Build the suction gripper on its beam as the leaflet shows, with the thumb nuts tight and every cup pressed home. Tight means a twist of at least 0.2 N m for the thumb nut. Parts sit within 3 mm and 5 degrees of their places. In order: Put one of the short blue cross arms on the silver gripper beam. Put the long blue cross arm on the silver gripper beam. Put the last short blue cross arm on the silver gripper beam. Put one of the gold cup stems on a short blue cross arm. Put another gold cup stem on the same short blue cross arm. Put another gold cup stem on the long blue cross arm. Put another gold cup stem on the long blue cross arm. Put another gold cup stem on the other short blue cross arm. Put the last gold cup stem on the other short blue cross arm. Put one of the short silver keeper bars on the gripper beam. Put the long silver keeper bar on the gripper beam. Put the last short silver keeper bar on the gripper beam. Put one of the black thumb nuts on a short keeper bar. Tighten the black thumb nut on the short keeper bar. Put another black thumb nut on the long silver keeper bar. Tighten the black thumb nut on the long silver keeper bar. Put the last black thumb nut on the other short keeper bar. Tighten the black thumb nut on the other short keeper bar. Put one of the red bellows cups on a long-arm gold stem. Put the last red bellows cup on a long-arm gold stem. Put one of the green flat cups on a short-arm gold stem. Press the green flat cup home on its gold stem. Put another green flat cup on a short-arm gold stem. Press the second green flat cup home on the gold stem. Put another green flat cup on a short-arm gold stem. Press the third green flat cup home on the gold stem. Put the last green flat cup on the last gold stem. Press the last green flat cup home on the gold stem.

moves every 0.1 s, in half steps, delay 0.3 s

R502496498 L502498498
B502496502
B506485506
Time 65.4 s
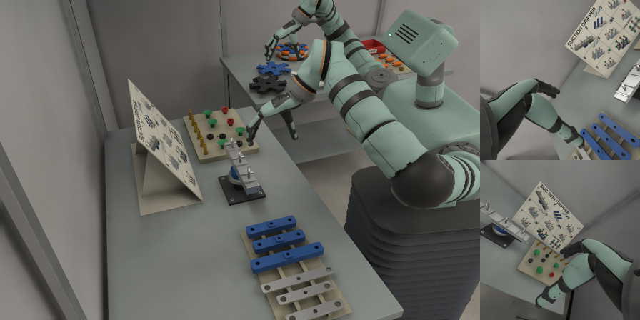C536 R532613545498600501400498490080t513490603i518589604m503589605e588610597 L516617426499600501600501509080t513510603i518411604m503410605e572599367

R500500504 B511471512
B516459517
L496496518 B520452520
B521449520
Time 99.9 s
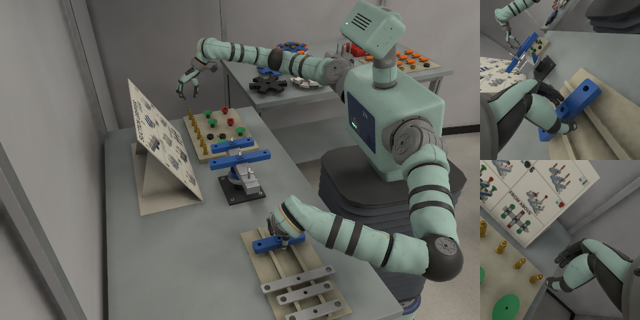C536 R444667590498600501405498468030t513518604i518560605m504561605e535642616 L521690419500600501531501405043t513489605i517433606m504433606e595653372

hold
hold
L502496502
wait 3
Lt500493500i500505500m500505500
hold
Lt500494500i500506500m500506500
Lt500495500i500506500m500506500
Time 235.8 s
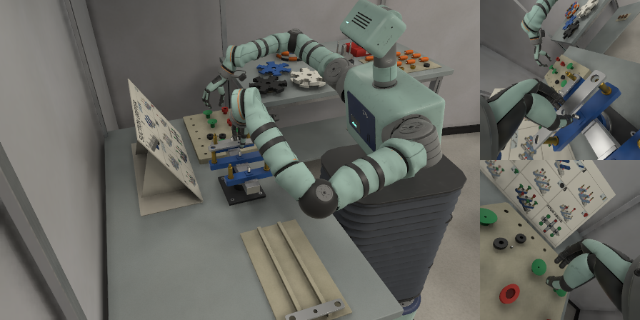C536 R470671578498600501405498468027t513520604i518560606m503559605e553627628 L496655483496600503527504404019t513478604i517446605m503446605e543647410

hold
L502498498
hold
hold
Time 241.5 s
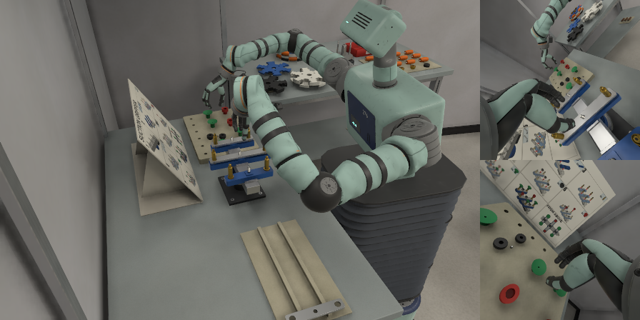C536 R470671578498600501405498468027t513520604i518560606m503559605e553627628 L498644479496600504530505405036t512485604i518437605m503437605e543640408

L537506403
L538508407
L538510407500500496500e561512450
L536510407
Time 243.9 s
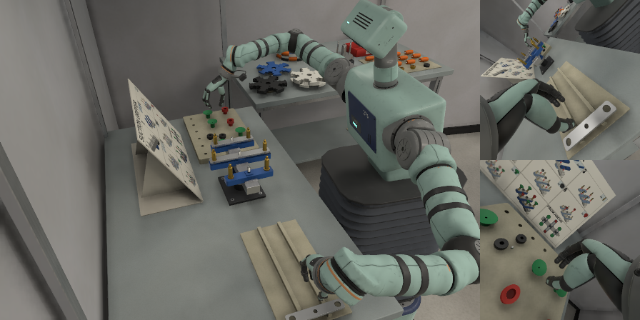C536 R470671577497600501405498468027t513520604i518560606m503559605e553627628 L536677372498600505531505405036t512485604i518437605m503437605e608653370

L504526500
L504524502
L502518502
L500512502
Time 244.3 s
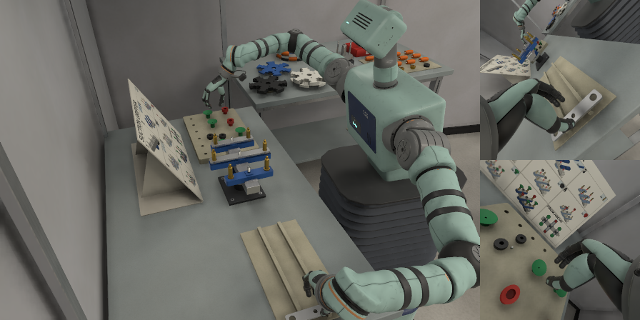C536 R470671577498600501405498468027t513520604i518560606m503559605e553627628 L537685369499600505531505405036t512485604i518437605m503437605e609657371

hold
hold
hold
L502498500
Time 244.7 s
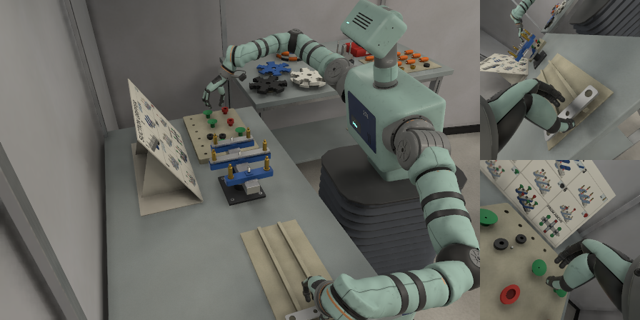C536 R470671577498600501405498468027t513520604i518560606m503559605e553627628 L537690369499600505531505405036t512485604i518437605m503437605e609660372

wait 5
L502496504
hold
hold
hold
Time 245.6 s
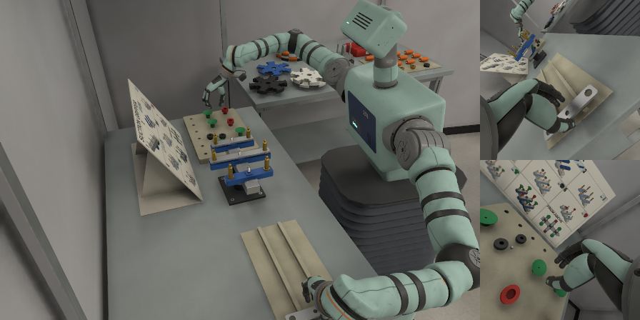C536 R470671577498600501405498468027t513520604i518560606m503559605e553627628 L537690369499600504531505405036t512485604i518437605m503437605e609660372

L502502502
L502506502
L500508502
L500508500
L500504500
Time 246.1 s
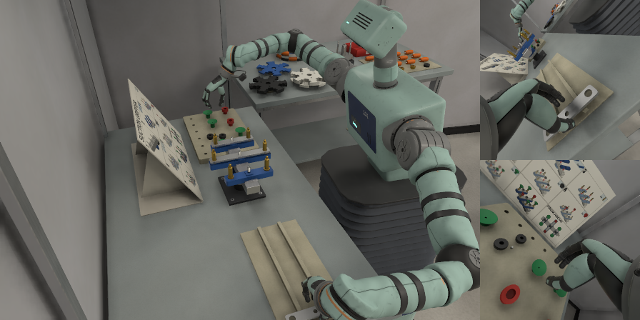C536 R470671577498600501405498468027t513520604i518560606m503559605e553627628 L537690370499600504531504405036t512485604i518437605m503437605e609660372

hold
hold
Lt500496500i500503500m501503500
Lt500494500i500505500m501505500
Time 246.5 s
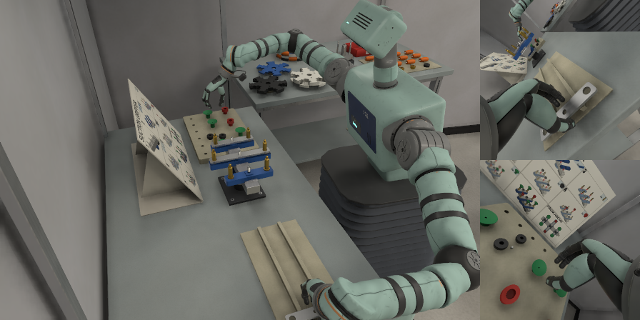C536 R470671577498600501405498468027t513520604i518560606m503559605e553627628 L537692370499600504531505405036t512485604i518437605m503437605e609662372

Lt500494500m500505500
Lt500495500i500505500m500505500
Lt500496500i500505500m500505500
Lt500496500i500505500m500505500
Lt500499500i499501500m500501500
Lt501494498i499503499m500501499
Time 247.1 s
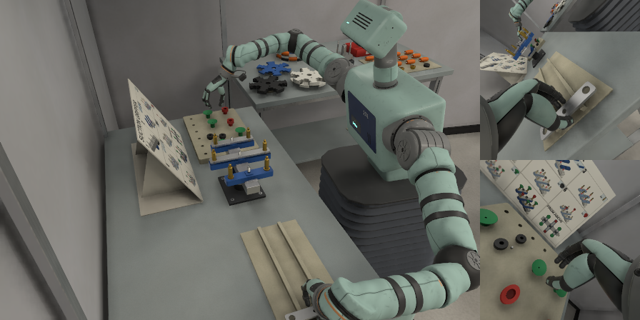C536 R470671577498600501405498468027t513520604i518560606m503559605e553627628 L537692370499600504531505405024t513479605i518442605m503442605e609662372

Lt501488497i499506498m500502499
Lt501485495i500509497m500504498
Lt501486496
Lt501486496i500510497m500506498
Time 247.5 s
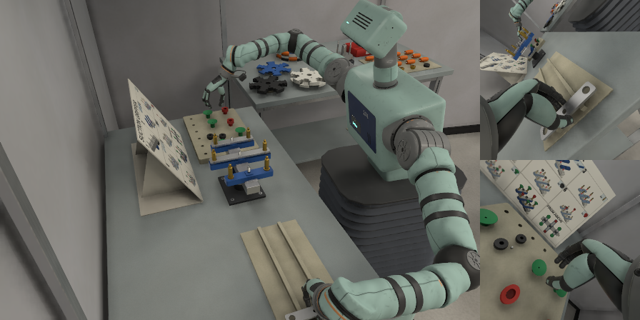C536 R470671577498600501405498468027t513520604i518560606m503559605e553627628 L537692370499600504531504405021t513478604i517444605m504444605e609662372

hold
hold
L502490502
L502484502
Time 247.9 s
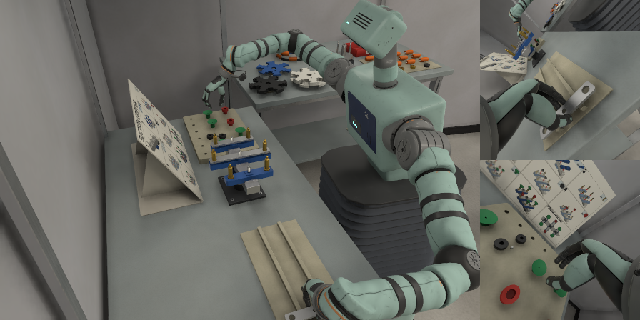C536 R470671577498600501405498468027t513520604i518560606m503559605e553627628 L537692370499600504531505405019t513476604i518445605m503444605e609662372

L502482502
L502480502
L502480502
L502484502
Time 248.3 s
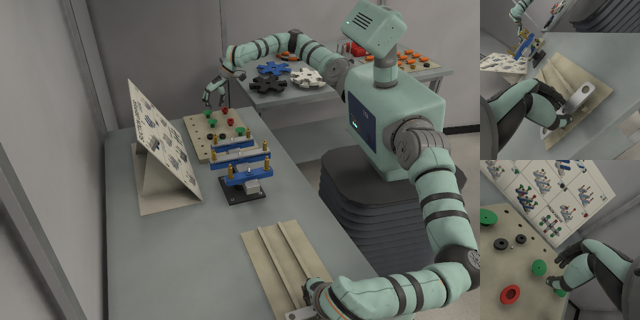C536 R470671577498600501405498468027t513520604i518560606m503559605e553627628 L537690370499600504531504405019t513476604i518445605m503445605e609660372

L502490502
hold
hold
L502490500
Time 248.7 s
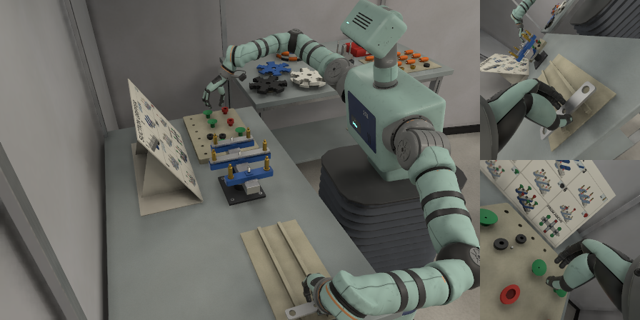C536 R470671577498600501405498468027t513520604i518560606m503559605e553627628 L537687370499600504531504405019t513476604i518445605m503445605e609658372

L502482500
L502472502
L502462504e494484496
L498450512e492478496
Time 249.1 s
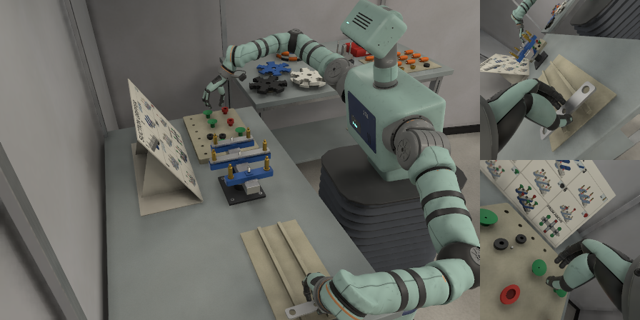C536 R470671577498600501405498468027t513520604i518560606m503559605e553627628 L537686370499600504531505405019t513476604i518445605m503445605e609657371

L493442522e490470494
L487442544e490474496
L482450567e486484498
L476452579e478488501
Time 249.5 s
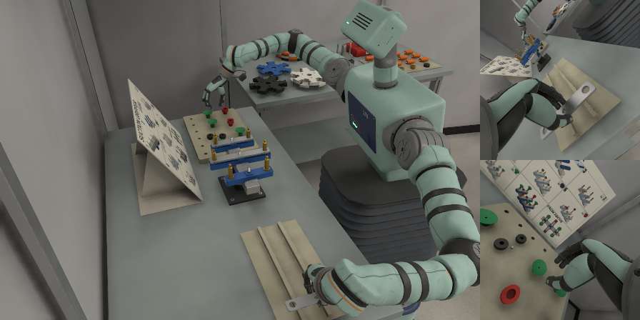C536 R470671577497600501405498468027t513520604i518560606m503559605e553627628 L536677371499600504531504405019t513476604i518445605m503445605e608652370

L474456581502498500500e470492501
L472456585e464492503
L472458587e458494505
L472456585
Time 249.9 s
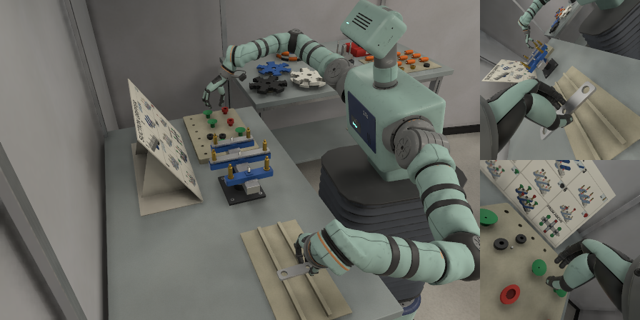C536 R470671578497600501405498468027t513520604i518560606m503559605e553628628 L531667386499600504531504405019t513477604i518445605m503445605e604648370

L474458583
L472458583
L470458583
L472458583
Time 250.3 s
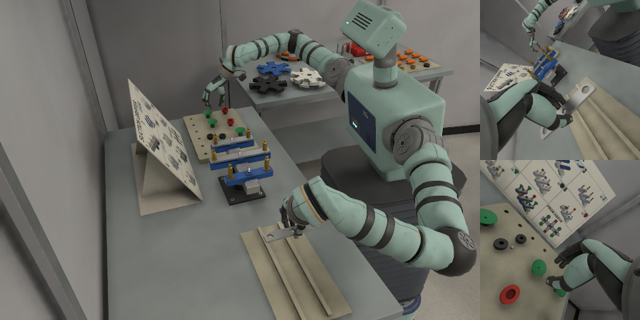C536 R470671577498600501405498468027t513520604i518560606m503559605e553627628 L525658404500600504532504405019t513476604i518445605m503445605e594645371

L472458583504500504500
L470462585e427498532
L468468587e423498538
L466476591e423496542
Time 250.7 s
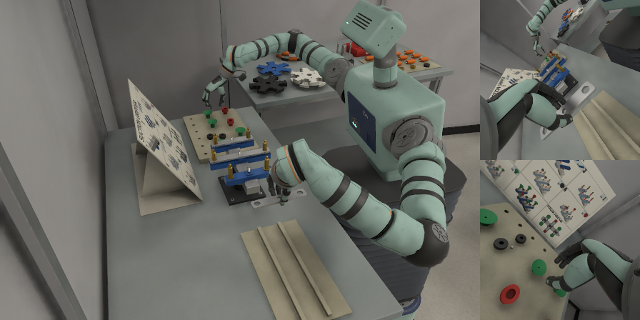C536 R470671578498600501405498468027t513520604i518560606m503559605e553627628 L519651420500600504532504405019t513477604i518445605m503445605e584643374

L464482591e425498548
L464490585
L468496579
L474504567
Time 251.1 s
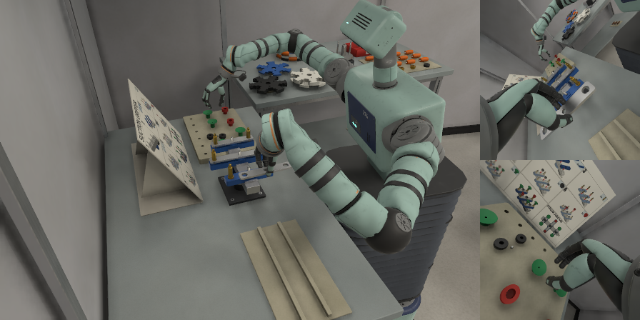C536 R470671578498600501405498468027t513520604i518560606m503559605e553628628 L511644439499600505532505405019t513476604i518445605m503445605e569641381

L479510555
L487518536
L495524520
L500524508
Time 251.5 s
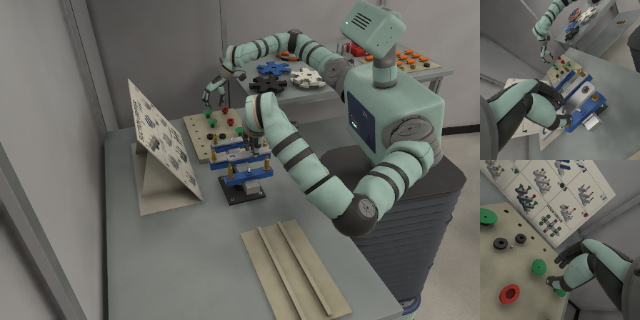C536 R470671578498600501405498468027t513520604i518560606m503559605e553627628 L503644458499600505531505405019t513476604i518445605m503445605e555641393

L504518502
L504514500
L504510498
L504504498
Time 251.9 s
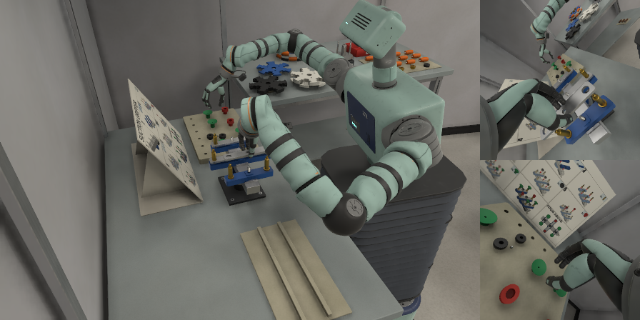C536 R470671578498600501405498468027t513520604i518560606m503559605e553627628 L502650462498600505532506405019t513476604i518445605m503445605e554645394

hold
hold
hold
hold
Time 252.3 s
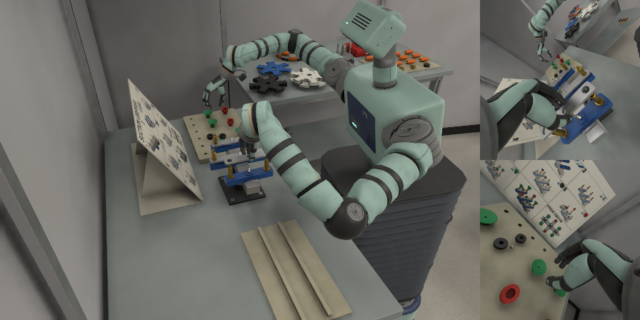C536 R470671578498600501405498468027t513520604i518560606m503559605e553627628 L502652462498600506532506405019t513476604i518445605m503445605e554646394

hold
hold
L502498496
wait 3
L504498502
L504500504498500500500
L502504502t500486496
L502506502
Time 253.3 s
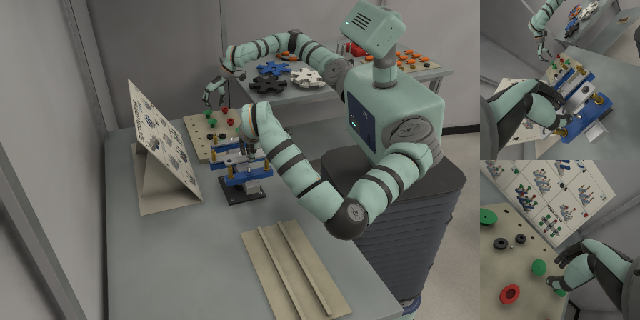C536 R470671578498600501405498468027t513520604i518560606m503559605e553627628 L502652461498600506532506405019t513476604i518445605m503445605e554646394

L502508500
L502506498
L504504500
L504502500
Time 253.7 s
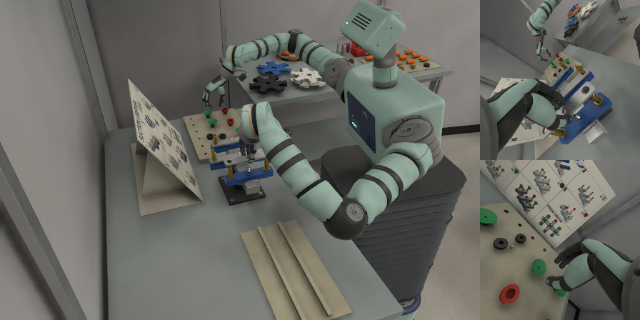C536 R470671578498600501405498468027t513520604i518560606m503559605e553627628 L502654462498600505532505405019t512476604i518445605m503444605e554647394

hold
hold
hold
hold
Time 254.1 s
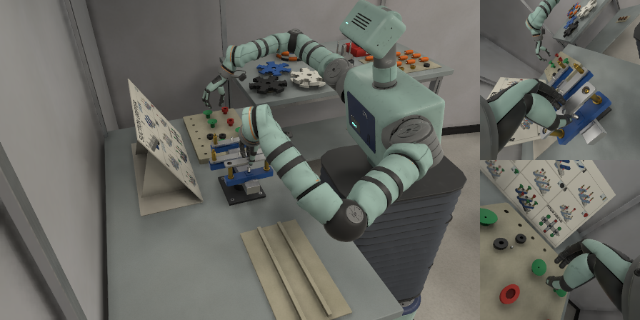C536 R470671578498600501405498468027t513520604i518560606m503559605e553627628 L502655462498600505532505405019t512476604i518445605m503444605e555648394

hold
L504498498
L504500498500498500500
L504504498
L504506498500498500500
L502506498
L502506498
L502506500e500514506
